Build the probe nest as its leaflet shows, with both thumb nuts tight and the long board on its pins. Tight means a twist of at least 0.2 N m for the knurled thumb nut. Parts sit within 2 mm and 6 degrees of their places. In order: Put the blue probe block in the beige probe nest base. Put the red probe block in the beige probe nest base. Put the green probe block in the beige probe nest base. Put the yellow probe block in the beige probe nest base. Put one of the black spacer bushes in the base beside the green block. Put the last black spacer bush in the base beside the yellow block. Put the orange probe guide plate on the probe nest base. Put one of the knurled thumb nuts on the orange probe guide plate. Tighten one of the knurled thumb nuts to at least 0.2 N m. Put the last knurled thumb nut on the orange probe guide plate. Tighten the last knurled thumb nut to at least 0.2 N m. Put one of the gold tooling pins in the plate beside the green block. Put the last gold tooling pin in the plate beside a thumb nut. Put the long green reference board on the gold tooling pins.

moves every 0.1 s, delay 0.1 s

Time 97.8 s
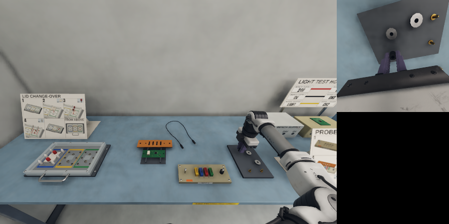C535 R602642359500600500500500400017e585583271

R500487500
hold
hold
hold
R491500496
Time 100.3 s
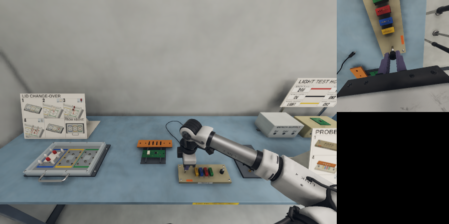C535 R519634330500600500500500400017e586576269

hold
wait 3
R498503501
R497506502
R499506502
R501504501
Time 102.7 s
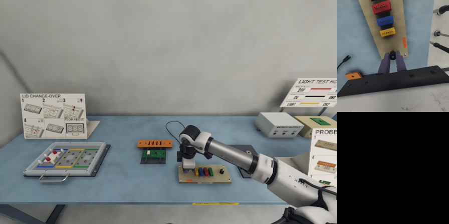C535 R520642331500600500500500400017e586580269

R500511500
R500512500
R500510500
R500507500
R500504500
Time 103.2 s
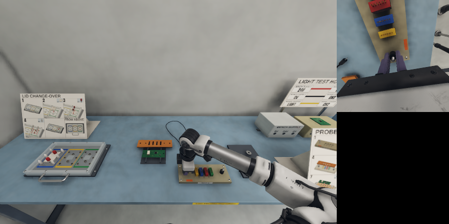C535 R520647331500600500500500400017e586582269

R500502500
hold
hold
R500501500500500500515
R500501500500500500511
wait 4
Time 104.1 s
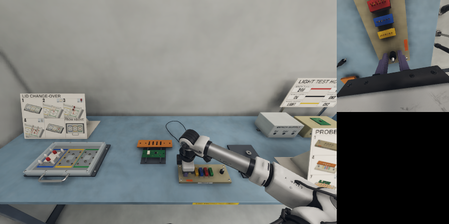C535 R520648331500600500500500400028e586582269

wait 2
R500491500
R500480500
R499470501
R496466505500500500540
R487474514e493490521
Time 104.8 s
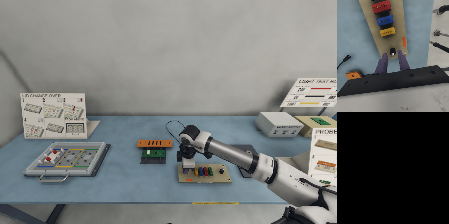C535 R519640331500600500500500400028e586578269

R477486524
R468496536
R461500544
R457502547
R456502547
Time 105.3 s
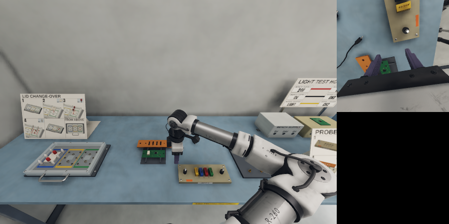C535 R506633346500600500500500400068e577575290

R456502547
R458502545
R464502539
R471503532
R481509522
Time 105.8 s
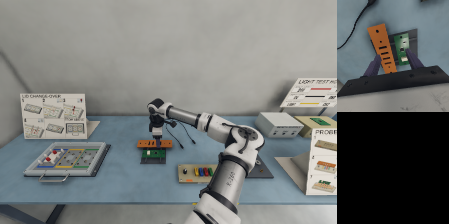C535 R484634369500600499500499400068e556575315

R489515513
R496515506
R499511502
R500506500
R500504500
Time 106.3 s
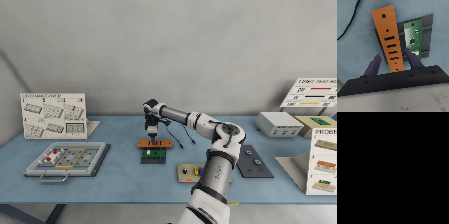C535 R478639376500600500500500400068e549578321

hold
hold
hold
R500500499500499500495
R500502500
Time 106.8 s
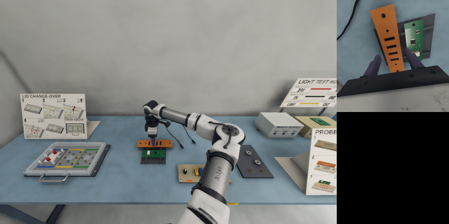C535 R478641376500600500500500400068e549578321

R500508501500500500500
R500515501500501500505
R500519501
R500520501
R500516501
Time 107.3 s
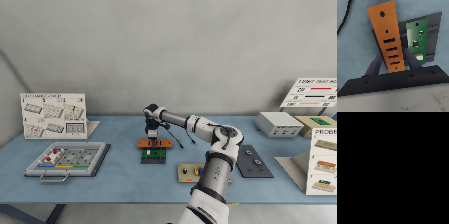C535 R478647377500600500500500400063e549581321

R500510500
R500504500
hold
R500500500500500500484
hold
hold
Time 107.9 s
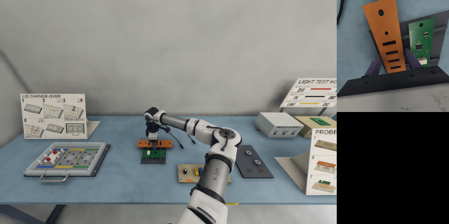C535 R478651377500600500500500400063e549584321

hold
R500499500
R500492500
R500483500
R500475500
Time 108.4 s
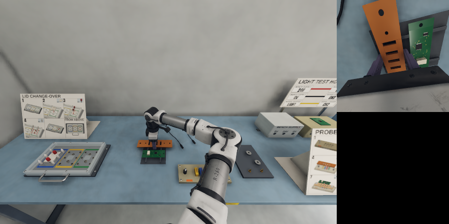C535 R478650377500600500500500400055e549583321

R500472500
R500478500
R500486500
R500494500
hold
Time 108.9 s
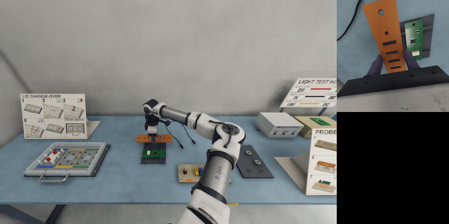C535 R478638377500600500500500400055e549577321

hold
R507499495e509504494
R517499489
R529498481
R539497474
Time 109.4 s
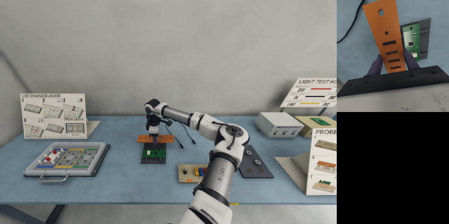C535 R481638374500600500500500400055e552578318

R547497469
R551497467
R552497466
R552497466
R552496465
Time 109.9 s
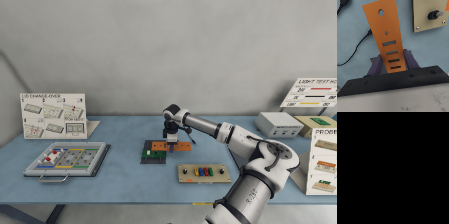C535 R506636358500600501500501400055e573576297

R552496466
R551497467
R549497468e517504445
R543497471e512503450
R536498477e508501458
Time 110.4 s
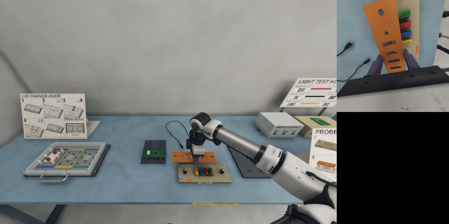C535 R533634340500600501500501400055e586576266

R526501483
R517504489
R509506495
R503507498
R500505500
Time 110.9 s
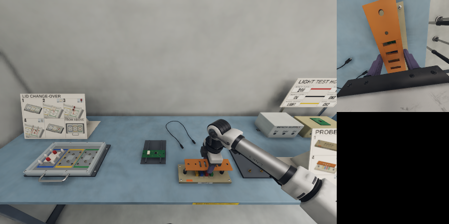C535 R546636332500600500500500400055e589578252

R500503500
hold
R500501500
hold
hold
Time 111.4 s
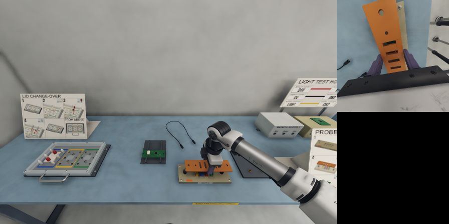C535 R546638332500600500500500400055e589578252

hold
R495500499
R490501497
R489502497
R491502498
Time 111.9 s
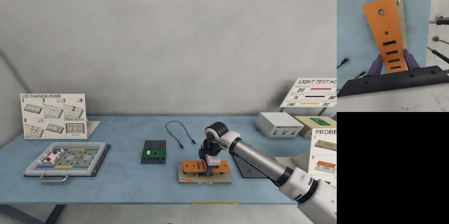C535 R543638331500600500500500400055e589578252

R496502498500500501500
R500503499
R503504499
R503504499
R501504500
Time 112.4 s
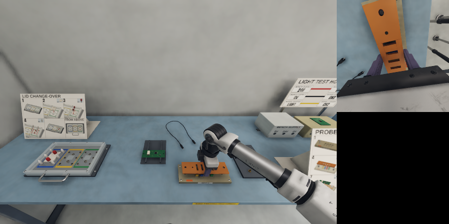C535 R543640330500600500500500400055e589579252

R500504500
hold
hold
hold
R499503500
R499507500
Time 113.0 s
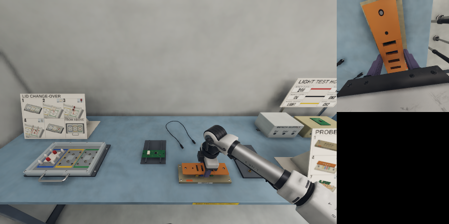C535 R543641330500600500500500400055e589580252

R500508500
R500507500
R500507500
R500508500
R500509500
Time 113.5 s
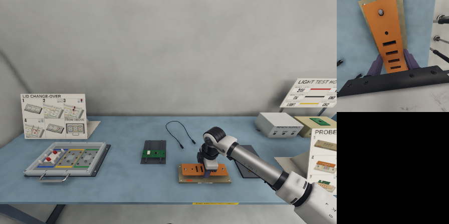C535 R543644331500600501500501400055e589581253

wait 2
R500503500
R500499500
hold
R501500500
hold
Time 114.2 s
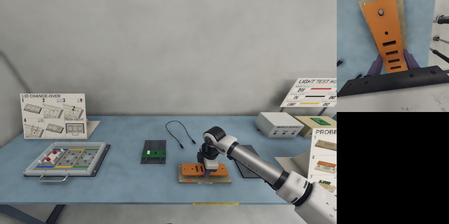C535 R542643330500600500500500400055e589581252

R501500500
hold
R499500500
hold
hold
